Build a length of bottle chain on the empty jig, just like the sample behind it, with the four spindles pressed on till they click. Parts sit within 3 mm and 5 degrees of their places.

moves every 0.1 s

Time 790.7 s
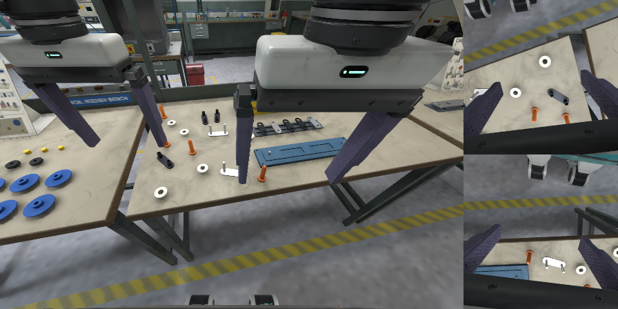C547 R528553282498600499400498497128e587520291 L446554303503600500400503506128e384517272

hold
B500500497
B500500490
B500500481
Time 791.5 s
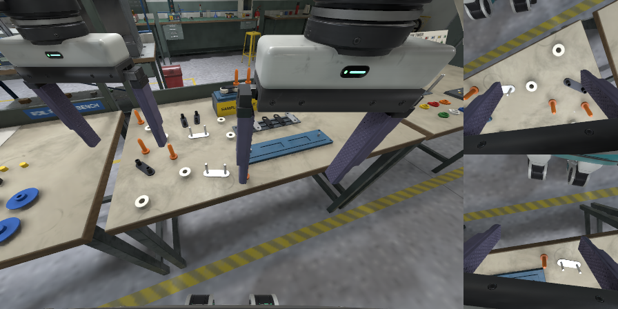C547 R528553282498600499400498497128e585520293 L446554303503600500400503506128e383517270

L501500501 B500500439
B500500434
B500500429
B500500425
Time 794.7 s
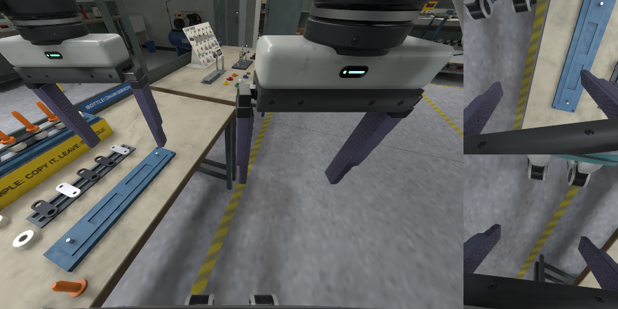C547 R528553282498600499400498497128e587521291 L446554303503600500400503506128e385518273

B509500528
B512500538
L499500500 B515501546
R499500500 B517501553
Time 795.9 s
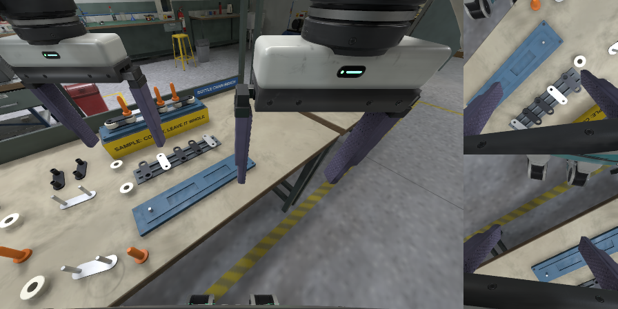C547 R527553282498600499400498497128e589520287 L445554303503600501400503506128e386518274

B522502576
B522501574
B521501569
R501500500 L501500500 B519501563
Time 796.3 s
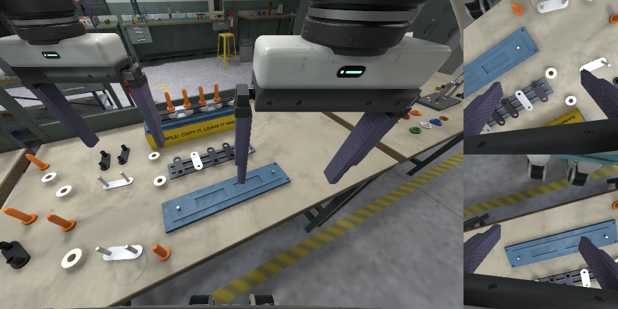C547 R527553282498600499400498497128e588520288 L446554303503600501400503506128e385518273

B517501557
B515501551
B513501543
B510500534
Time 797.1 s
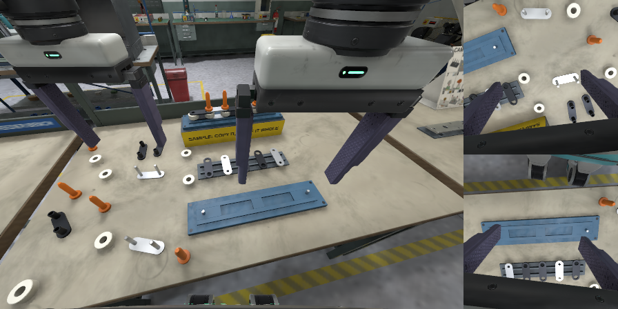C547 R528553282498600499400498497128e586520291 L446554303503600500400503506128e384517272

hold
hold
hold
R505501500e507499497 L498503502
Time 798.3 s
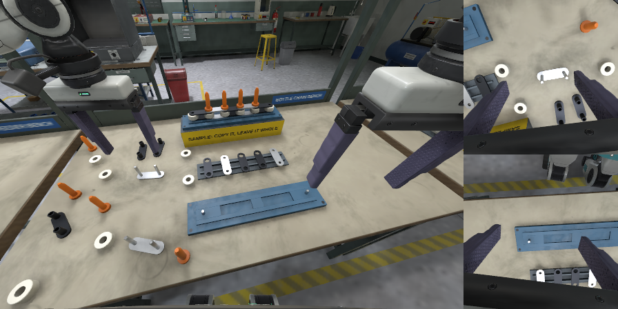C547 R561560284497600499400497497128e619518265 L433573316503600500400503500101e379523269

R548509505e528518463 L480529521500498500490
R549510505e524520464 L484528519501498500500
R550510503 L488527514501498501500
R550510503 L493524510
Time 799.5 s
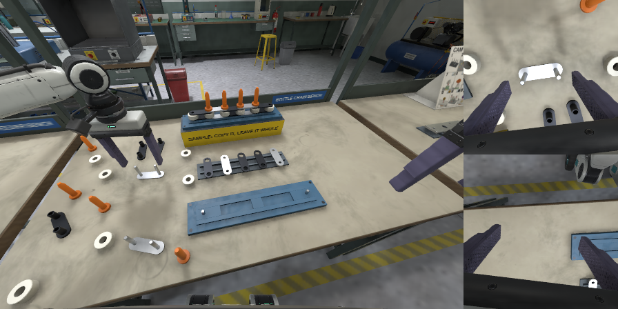C547 R604569288498600499400498497128e636535232 L427596325503600500400503498098e378533270

L500500500500500500506
hold
hold
L500504500
L500509500500499500496
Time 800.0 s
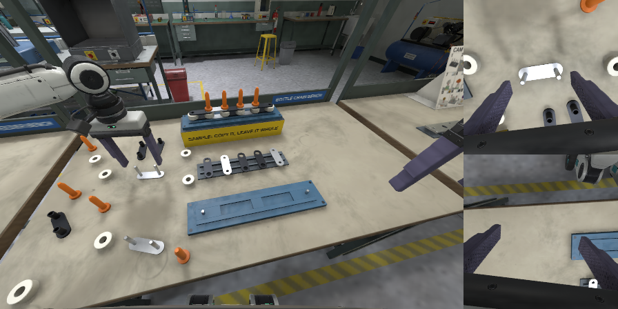C547 R604569288498600499400498497128e636535233 L427597325503600500400503498096e378533270

L500514499
L500517499501500500497e499503499
L500519499e499503499
L501518499
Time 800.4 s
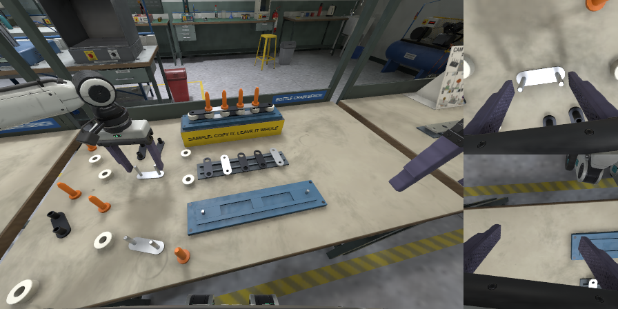C547 R603568288498600499400498497128e636535233 L427604325502600501400502497089e378535270

L500516500
L499512500
L499506500
L499502500500500500503
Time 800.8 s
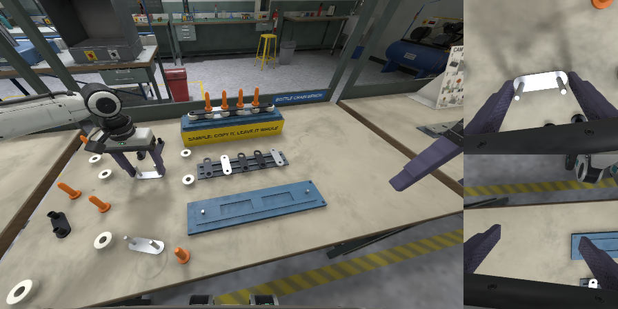C547 R603568288498600499400498497128e636535233 L427609324503600501400503497089e378537270

L500500500
hold
hold
L500500500500500500496
hold
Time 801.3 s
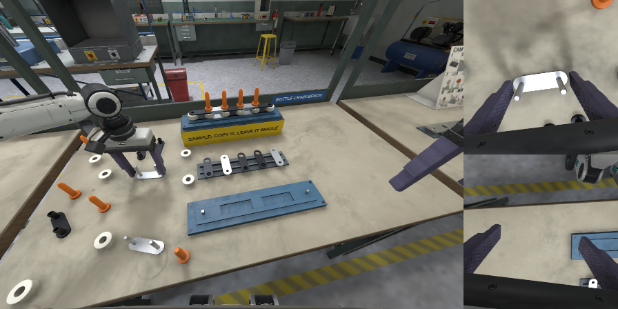C547 R603568288498600499400498497128e636535233 L427609324502600501400503497092e378537270

hold
L500500500500500500468
hold
hold
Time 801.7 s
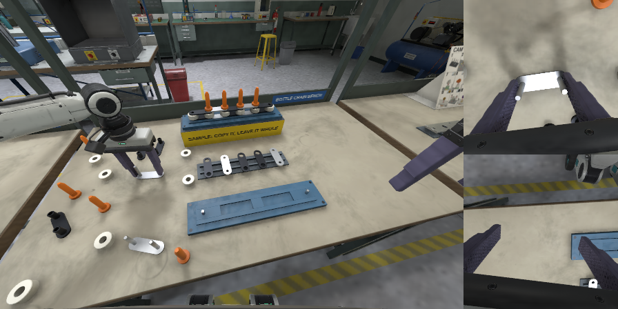C547 R604568288498600499400498497128e636535233 L427610324503600501400503497072e378537270

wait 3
L500496500
L500491500
L501483500
L502477499
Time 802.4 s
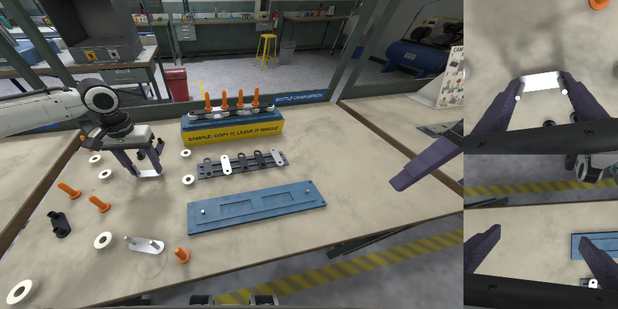C547 R604568288498600499400498497128e636535233 L427606324503600501400503497072e378536270

L505473498
L511474497
L522481495500499500500
L533490492e512491513
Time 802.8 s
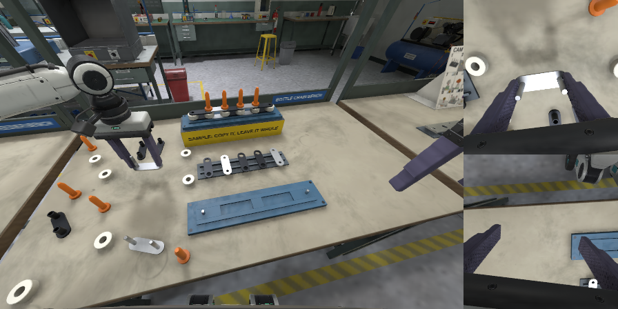C547 R604568288498600499400498497128e636535233 L432596323503600501400503496072e380533271

L541496491499499500500e517493517
L547500491499498499500e522496521
L550501490500498499500e525497522
L551498489
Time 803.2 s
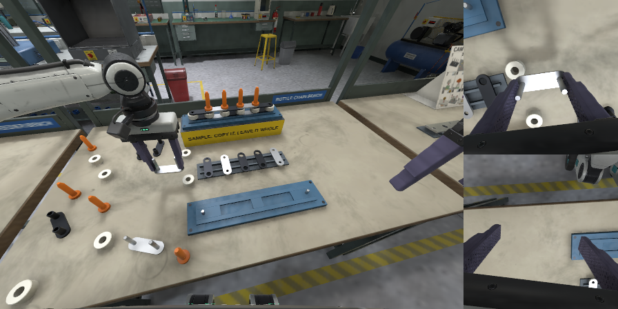C547 R603568288498600499400498497128e636535233 L452595319503600501400503494072e389530280

L551498488500499500500
L550500488500498500500
L549501489500498499500
L549502489e536497517
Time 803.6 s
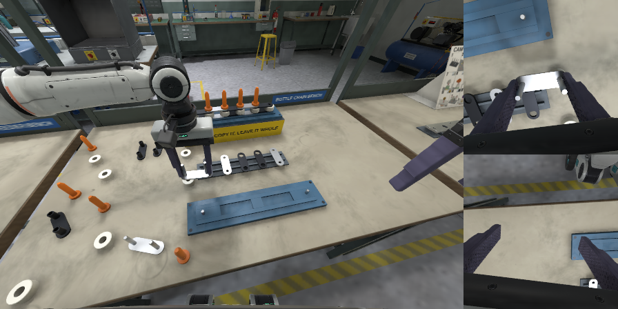C547 R603568288498600499400498497128e635535233 L475595314502600501400502491072e404529290

L549501489500499499500e540495516
L549499490500498500500e542496514
L551498489e544498512
L552499487500499499500e545499509
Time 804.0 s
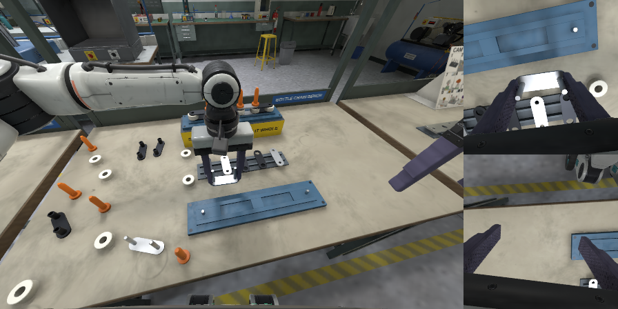C547 R603569288498600499400498497128e636535233 L497595309502600500401502489072e423528296

L551498486501498499500e545498505
L549497486e545498502
L548497488500499499500e545499499
L547500490500499499500e544500497
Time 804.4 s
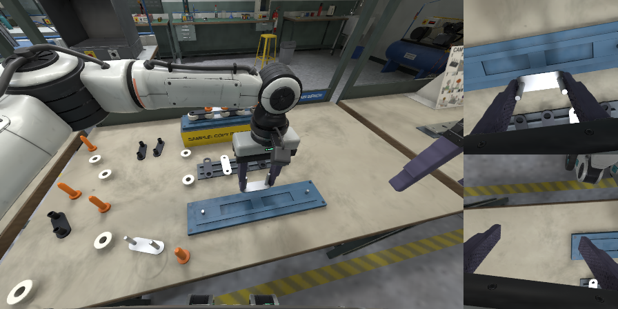C547 R604568288498600499400498497128e635535233 L519594303502600501401502487072e444527297

L540504492500499499500
L532506494501499499500
L519511497
L509513499
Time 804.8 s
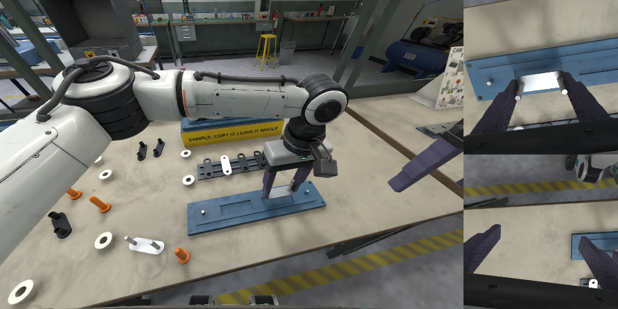C547 R603569288498600499400498498128e635535232 L533598300502600501401503486072e458529296

L504513499
L502512499
L500509499
L499505500
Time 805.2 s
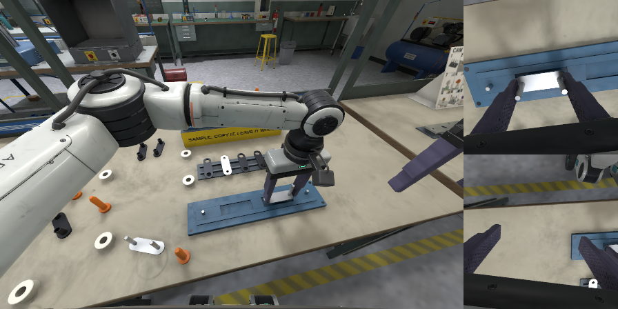C547 R603569288498600499400498497128e636535232 L534603300503600501401503486072e459532296

hold
hold
L500500500
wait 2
L500500500
L500501500500499500500
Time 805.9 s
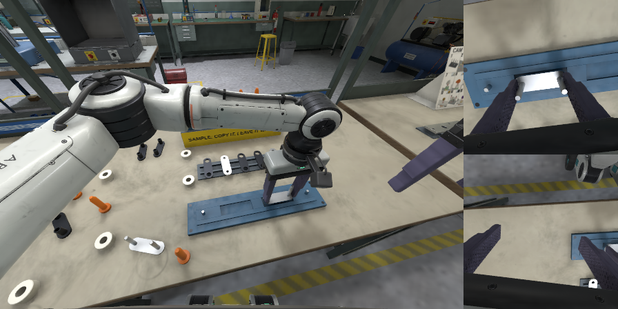C547 R603569288498600499400498497128e636535232 L534604300503600501401503485072e458533296

L500503499
L499503499
L499502499
L499502500
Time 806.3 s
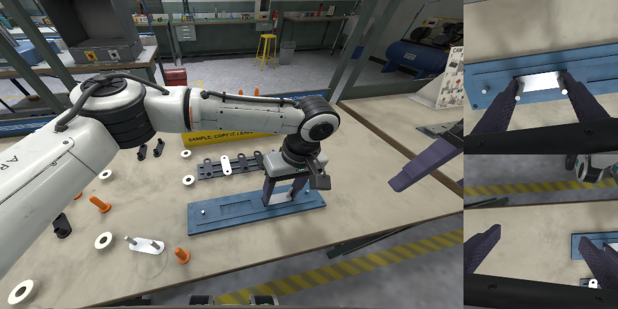C547 R604569288498600499400498497128e636535232 L534605300503600501401503485072e458534296

hold
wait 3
L500499501
hold
hold
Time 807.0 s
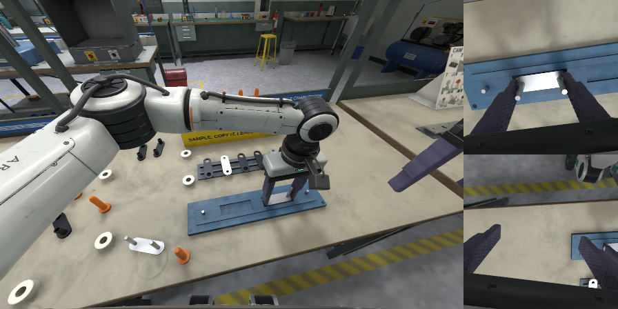C547 R603569288498600499400498497128e636535232 L534605300503600501401503485072e458534296

hold
L501500500
hold
L501501500
L500502500
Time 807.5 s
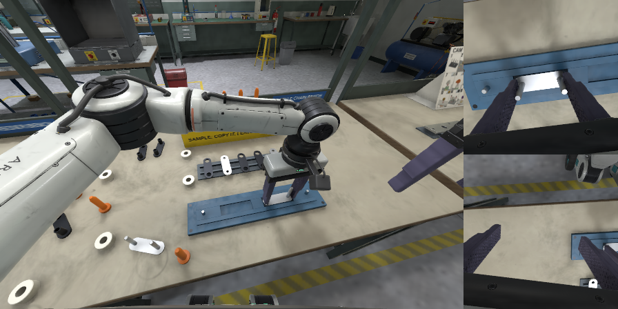C547 R604569288498600499400498497128e636535232 L534606300503600501401503485072e459534296

L500503500
L500503500
L501502500
hold
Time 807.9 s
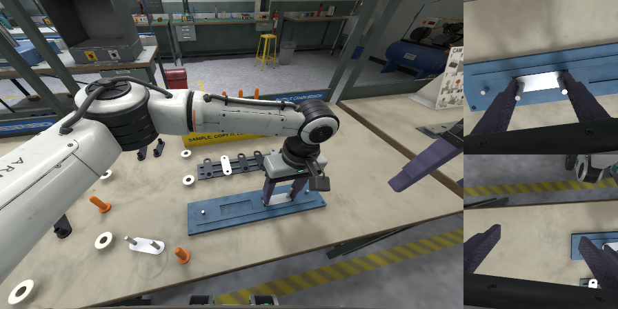C547 R604569288498600499400498497128e636535232 L534607300502600501401503485072e459534296

hold
L500502500500500500522
hold
hold
hold
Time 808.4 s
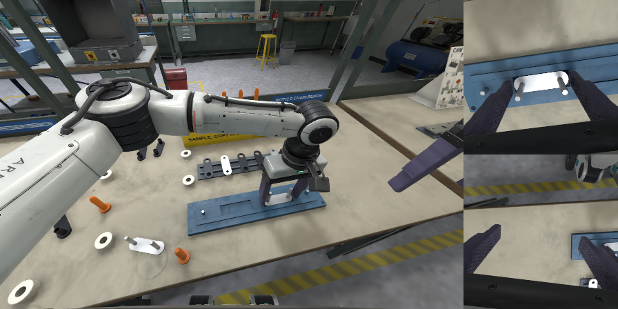C547 R604569288498600499400498497128e636535232 L534607300502600501401503485094e459535296

hold
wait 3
L500496500
L500492500
L500484500
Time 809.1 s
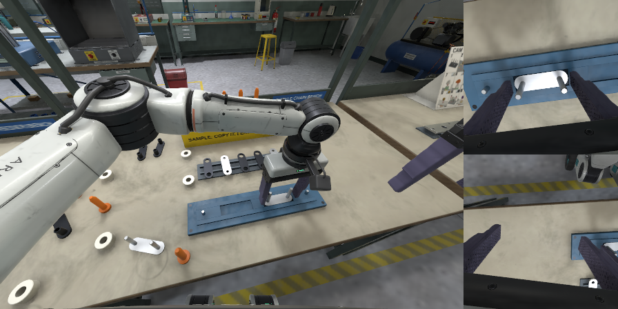C547 R604569288498600499400498497128e636535232 L534605300502600501401503485094e459534296

L499477501e498486499
L498471500e498483498
L497470498499501500500e496484498
L489475495499502500500
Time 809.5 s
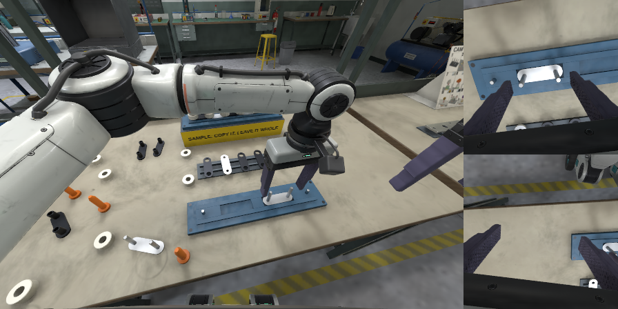C547 R604568288498600499400498497128e635535233 L533593300503600501401503485094e458526295

L479483491499502500500
L468491487498503500500
L460497485497505500500
L455500484497506500500
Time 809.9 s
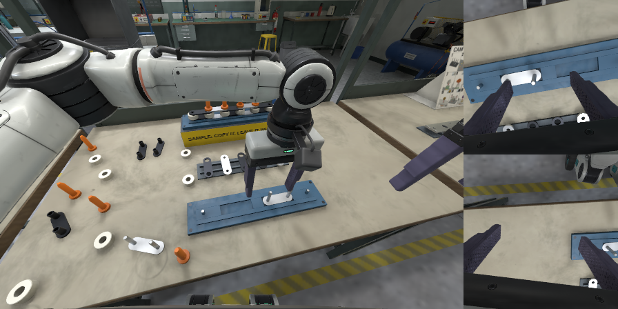C547 R603568288498600499400498497128e635535233 L520588295503600499401503490094e444524297

L452500483496505501500e454500500
L451501482496505501500e454500497
L452502482497506501500
L453502483497506501500
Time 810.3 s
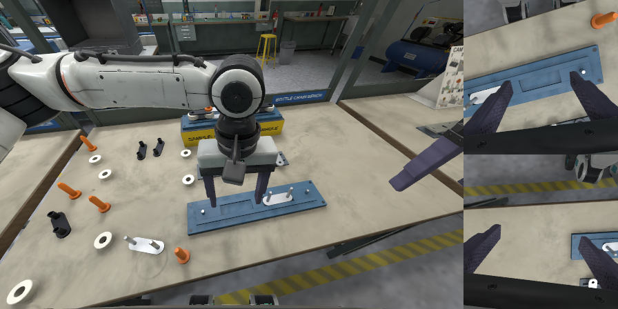C547 R603568288498600499400498497128e636535233 L499588287503600495400503499094e423525296

L453501484496505501500
L452500484496505501500
L452499484496506501503
L453500484496506500500
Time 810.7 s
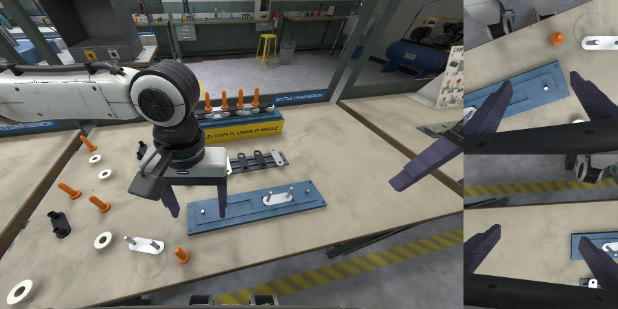C547 R604569288498600499400498497128e636535233 L478588280502599490400503507094e403528289

L454501484497505500500
L453501483497505501495e458503469
L453501482497505501500
L456504484497505501500
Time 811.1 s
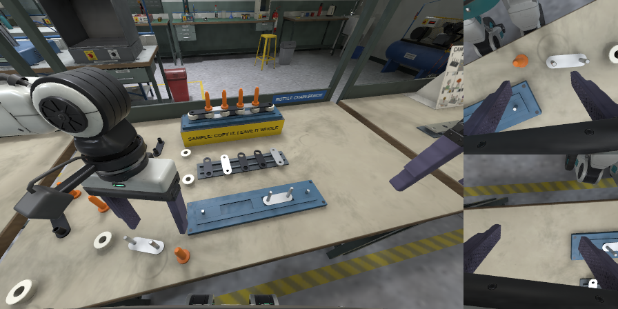C547 R604568288498600499400498497128e635535233 L457588273502599486401504515097e383530275

L462508489497505501505
L472514494
L481519497499502501500
L491525499
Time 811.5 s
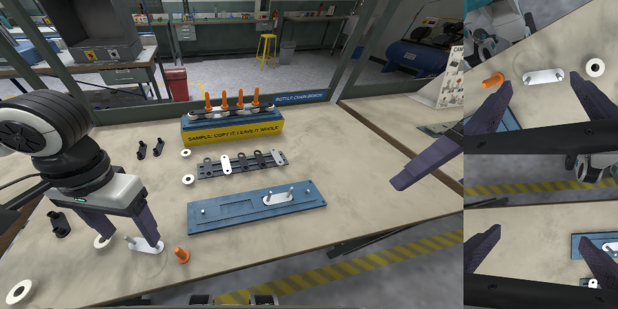C547 R604568288498600499400498497128e636535233 L444594269501599483402504520092e373535263

L499529500
L502528500
L502524500
L501517500
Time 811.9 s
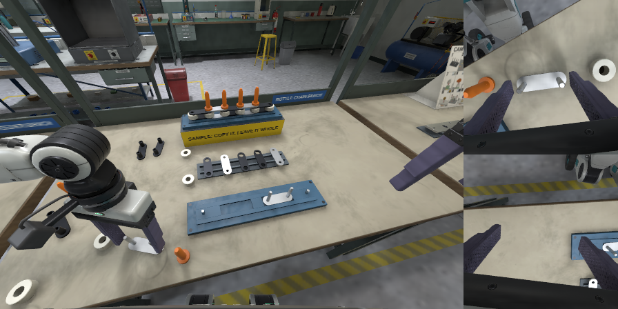C547 R604568288498600499400498497128e635535233 L444606269500598483402504520092e373541263

L500509501
L500504501
L500501500
hold
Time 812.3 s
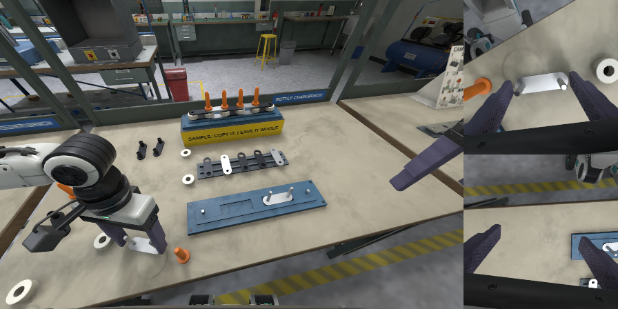C547 R604568288498600499400498497128e635535233 L444608269500599483402504520092e373542263

hold
L500500500500500500468
hold
hold
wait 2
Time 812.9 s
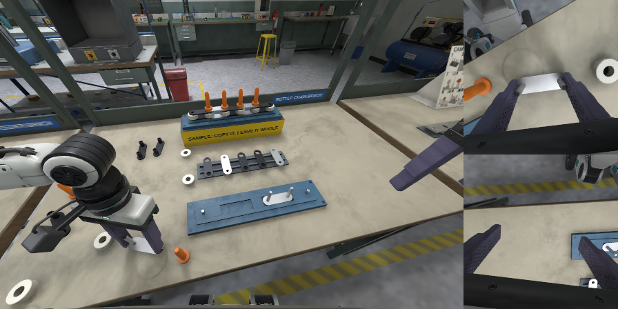C547 R603568288498600499400498497128e636535233 L444608269500599483402504520072e373542263

hold
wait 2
L500496500
L500490500
L499483500e500489500
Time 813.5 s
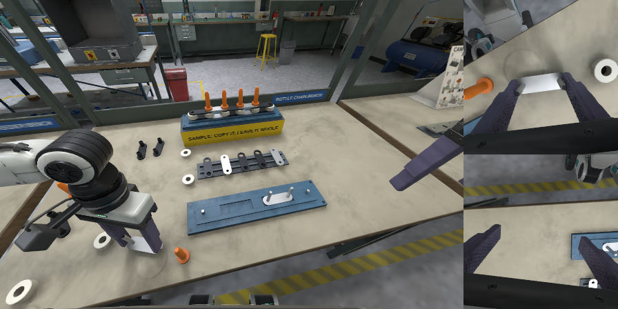C547 R604568288498600499400498497128e636535233 L444605269500599483402504520072e373541263

L499476501
L500470500
L503467500
L510471503499498500500
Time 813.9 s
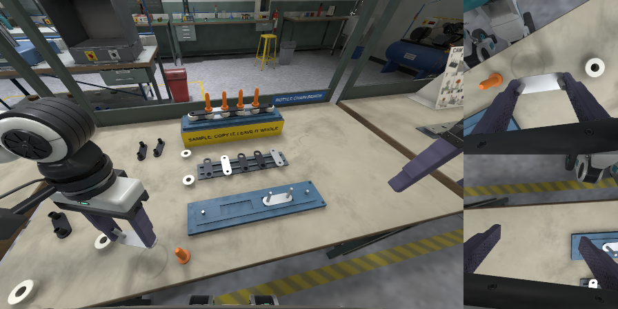C547 R604569288498600499400498497128e636535232 L445593270501599483402504519072e373536264

L518478507499497500500
L529487512500495500500
L538494515500493500500
L544499517500492500500e537492535
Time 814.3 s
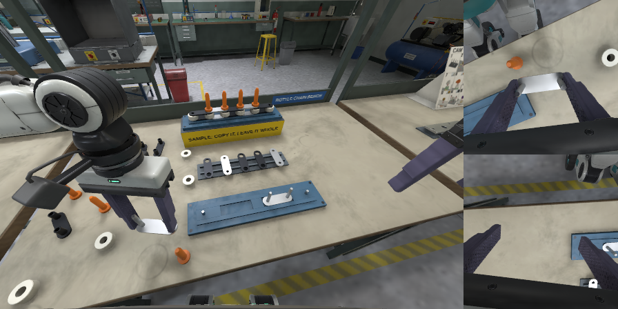C547 R604569288498600499400498497128e636535232 L459588275501598482401503511072e384532276

L546503519500492500500e539493532
L547503520501492499500
L547502520501492499500
L547502520501492499500
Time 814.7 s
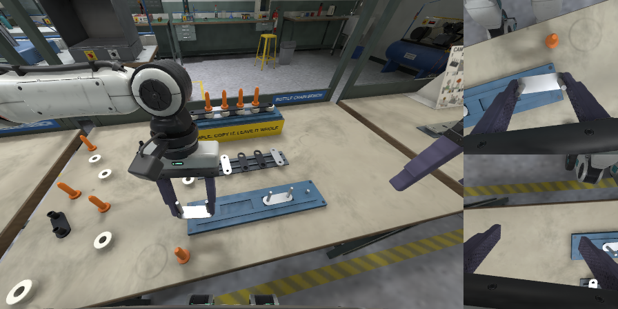C547 R604568288498600499400498497128e636535233 L480589284503598483400503499072e402529289

L545502520501491499500
L543503519501492499500
L539506517500493499500
L530511514500494499500
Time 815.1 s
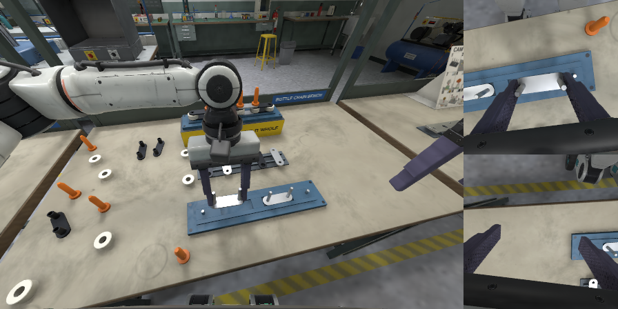C547 R603568288498600499400498497128e635535233 L498591291505598483401503487072e420530296

L520517510501496499500
L512520506e510507503
L506521503e506507502
L502518502
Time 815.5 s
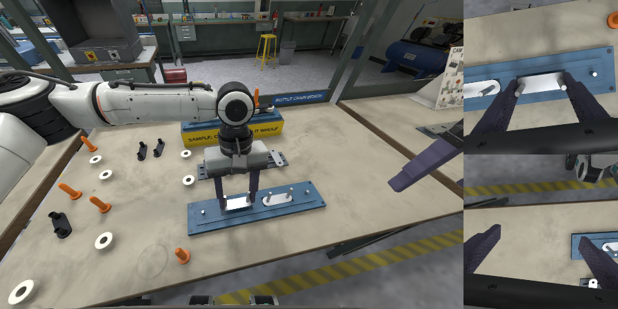C547 R603569288498600499400498498128e636535232 L503601294506598484401504485072e425534297

L499513501
L500508500
L501504499
L500502500
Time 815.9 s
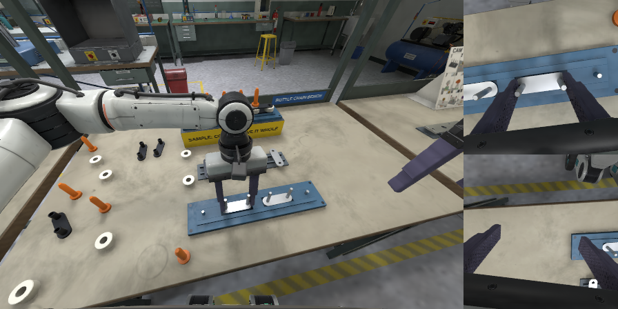C547 R604569288498600499400498497128e636535232 L503604294506599484401504485072e425536298

L500501500
L500501500
L500500500
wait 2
L500500500500499500500
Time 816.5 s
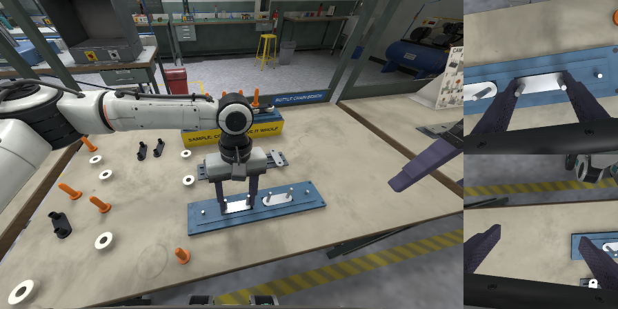C547 R604569288498600499400498497128e636535232 L503604294506599484401504485072e425537298

hold
L500501499
L499502499
L499502500
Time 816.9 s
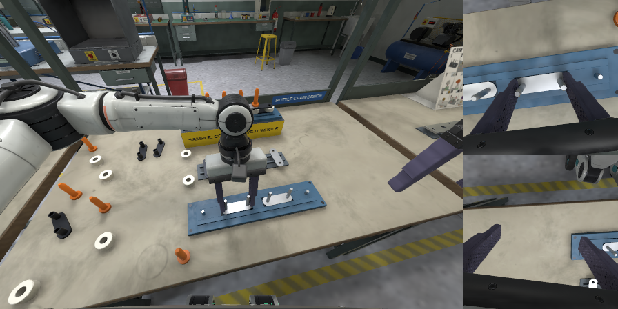C547 R603569288498600499400498497128e636535232 L503605293506599484401504484072e425537298

L500502500
hold
hold
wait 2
L501500500
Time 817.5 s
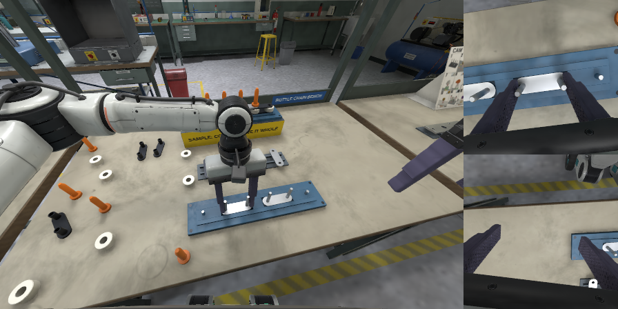C547 R603569288498600499400498497128e636535232 L503606293507599484401504484072e425537298

hold
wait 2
L500500500500500500522
hold
hold
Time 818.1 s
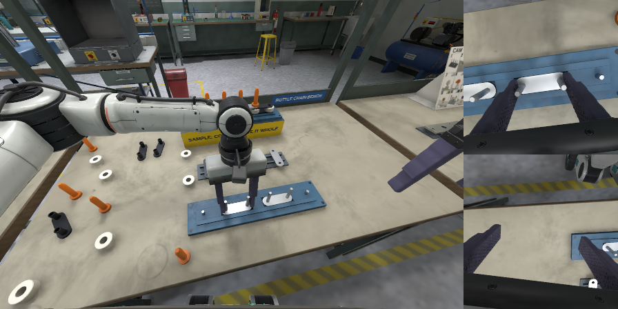C547 R603569288498600499400498497128e636535232 L503606293506599484401504484082e425537298

hold
hold
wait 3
L500496500
L499490500
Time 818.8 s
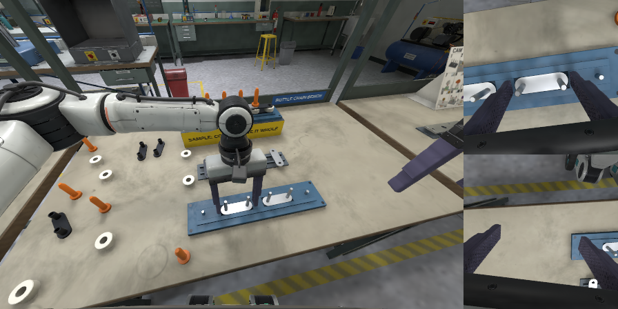C547 R604569288498600499400498497128e636535232 L503605293506599484401504484094e425537298

L499482500
L499476500
L497472499500501500500
L492472499500502500500
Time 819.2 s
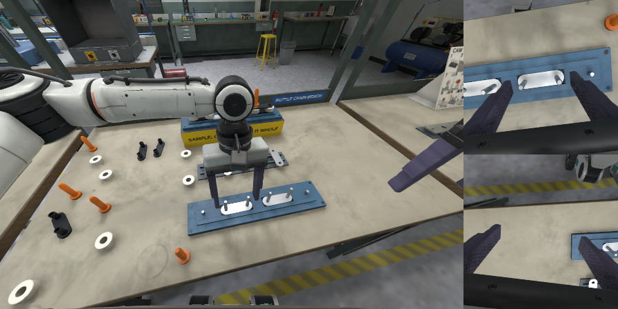C547 R603569288498600499400498497128e636535232 L502595293506599484401504484094e424532297

L482477499500504500500
L471485498501506500500
L460492498502508500500e464494488
L453497497502510500500
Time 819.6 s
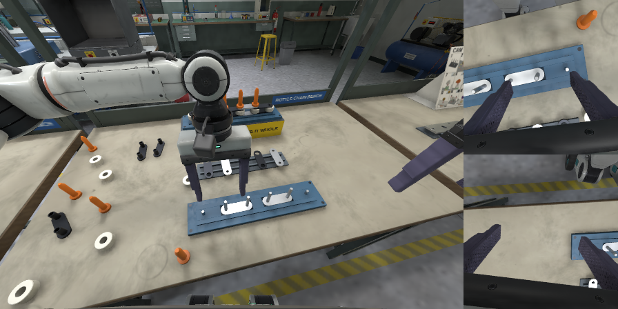C547 R604569288498600499400498497128e636535232 L490587293506599486400505493094e413528294

L450501496501511500500
L449503495501511500505
L449504495502511500500
L449502495502511500500
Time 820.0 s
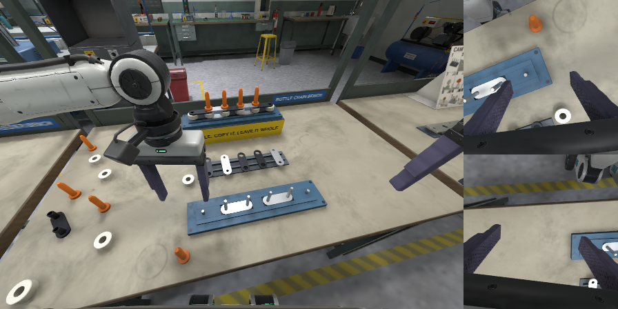C547 R604568288498600499400498497128e636535233 L467588290505599488401506510094e393531283

L449501496501511501500e460503467
L450500498501511501500
L450501497502511500500
L448502496502510500500
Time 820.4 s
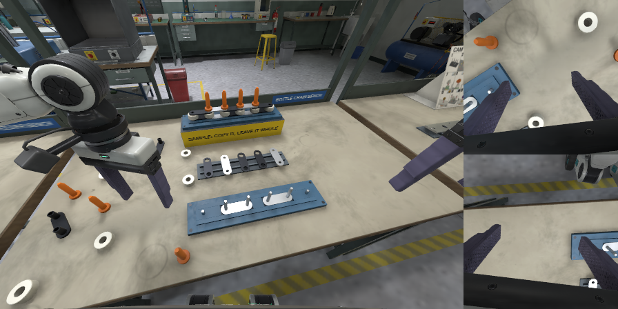C547 R603569288498600499400498497128e635535233 L444588289504599490404506527099e376533267

L447502495502510500500
L448502494502511501500
L448501495502511501503
L447500497502511500500
